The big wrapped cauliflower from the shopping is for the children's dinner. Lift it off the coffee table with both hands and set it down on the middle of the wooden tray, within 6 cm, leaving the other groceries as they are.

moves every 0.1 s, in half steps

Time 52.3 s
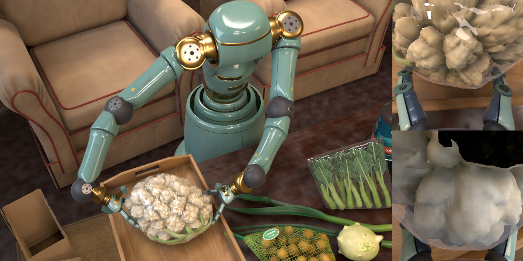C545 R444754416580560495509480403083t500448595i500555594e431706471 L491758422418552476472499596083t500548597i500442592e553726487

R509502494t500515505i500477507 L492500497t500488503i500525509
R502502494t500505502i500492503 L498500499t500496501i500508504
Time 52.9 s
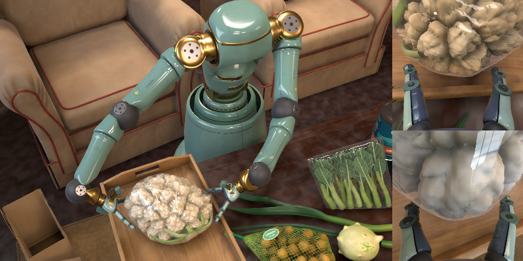C545 R440753415580559496510480403083t500448595i500556594e435708467 L495757423418552476472499596083t500548597i500443593e557729489

R466468505498500509500t500501501i500496502 L544476505i500504502
R461446513501500518500t500502501i500495502 L556460509t500501499i500504501
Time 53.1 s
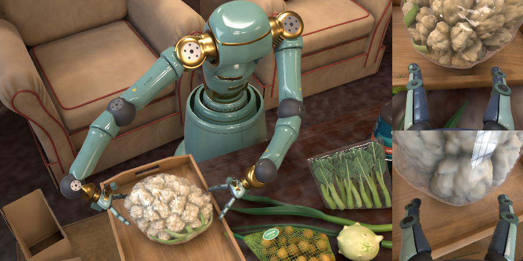C545 R437750416579561495510479403083t500448595i500554595e433706469 L499755424418552477472499596083t500548597i500447596e562730490

R455424521503500527500i500496502 L569442514i500503501
R449414525502498531500 L580434517i500501500
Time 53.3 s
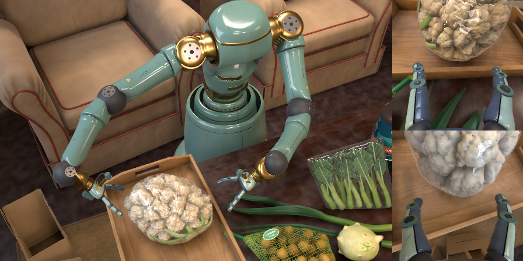C545 R431740419570571496513482402083t500450596i500551596e427699474 L508746426418552476472500596083t500549596i500452598e570731491

R449414525502498534500 L577434517i500500499
R455422521502500531500 L569440514i500498498
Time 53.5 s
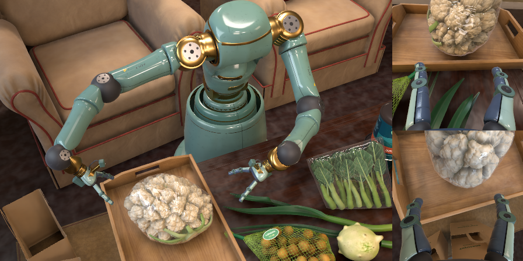C545 R425731422561579497515484402083t500450596i500550596e423691479 L516739428418552476472500596083t500549596i500453599e578730492

R465438517503500527500i500499500 L554452510i500498498
R474456511502500521500 L540466507i500497498
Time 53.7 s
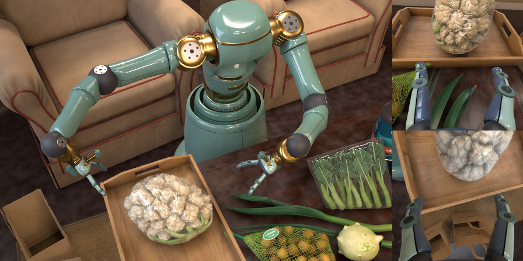C545 R422726424555583497516486402083t500450596i500550596e421687482 L520735430418552476472500596083t500549596i500454599e583729493

R488478503 L522484501i500497498
R496494499499500504500 Li500497498
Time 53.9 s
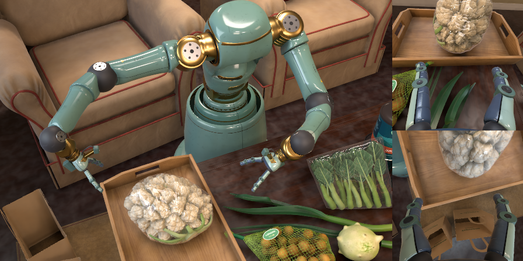C545 R421723425551586498517487402083t500450596i500549596e421685483 L523733430418552476472499596083t500549596i500454599e585728494

Li500497498
R501500496
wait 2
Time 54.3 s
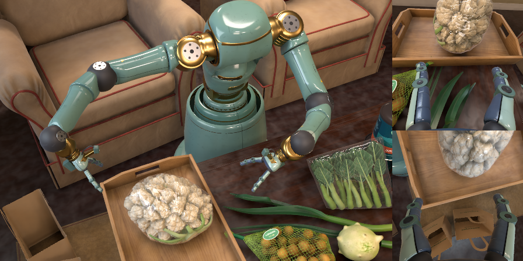C545 R420723425551586497517487402083t500450596i500549596e421685483 L523733430418552477472499596083t500549596i500454599e585728494

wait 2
Li500497497
hold
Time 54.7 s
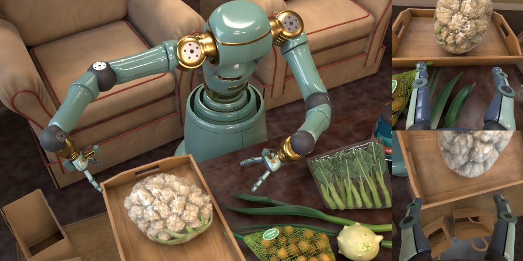C545 R420723425551586497517487402083t500450596i500549596e421685483 L523733430418552477472499596083t500549596i500453599e585728494

Li500497498
hold
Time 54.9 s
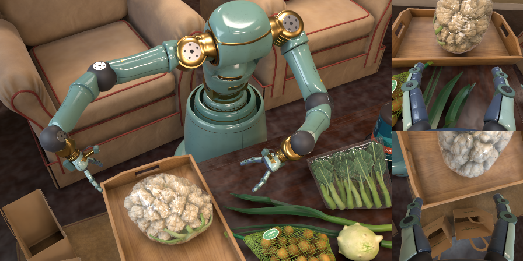C545 R420723425551586497517487402083t500450596i500549596e421685483 L523733430418552477472499596083t500549596i500452597e585728494

hold
hold
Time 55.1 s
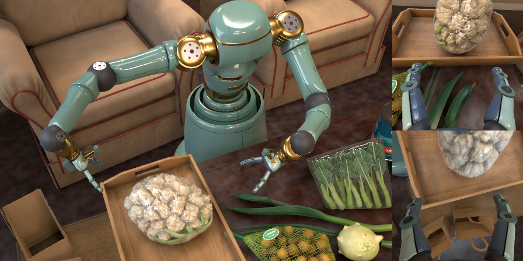C545 R420723425551586497517487402083t500450596i500549596e421685483 L523733430418552477472499596083t500549596i500450597e585728494

hold
hold
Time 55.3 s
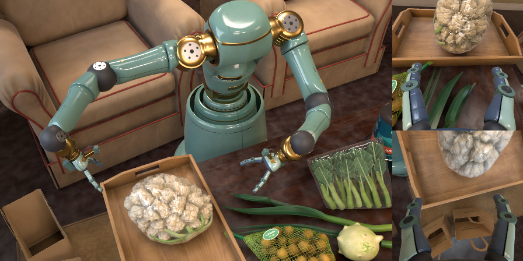C545 R420723425551586497517487402083t500450596i500549596e421685483 L523733430418552477472499596083t500549596i500450597e585728494

done
